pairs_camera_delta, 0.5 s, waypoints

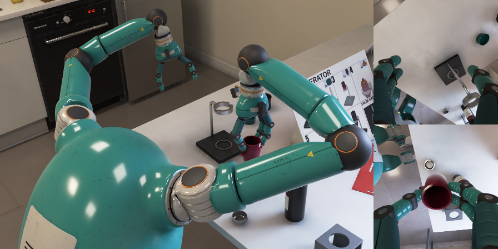R 168 45 1219, 6 84 54, 83 -34 44, 38, tips 0 -28 145, 12 27 146, -12 28 146. L -32 -160 1683, 30 83 46, 95 -27 -12, 110, tips 0 63 147, 12 -64 148, -12 -64 148. Base. Camera 979, -6 -84 -54

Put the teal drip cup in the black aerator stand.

R: position x=+0 y=+0 z=+0 grip=-14 thumb thumb_x=+0 thumb_y=+19 thumb_z=-6 index index_x=+0 index_y=-14 index_z=-4 middle middle_x=+0 middle_y=-16 middle_z=-4 | L: position x=+31 y=+6 z=+12 rotation rx=-4.7 ry=-12.0 rz=-13.6 grip=-4 thumb thumb_x=+0 thumb_y=-4 thumb_z=-1 index index_x=+0 index_y=+2 index_z=-1 middle middle_x=+0 middle_y=+2 middle_z=-1 | base forward=+0 left=+0 turn_left=+0.0
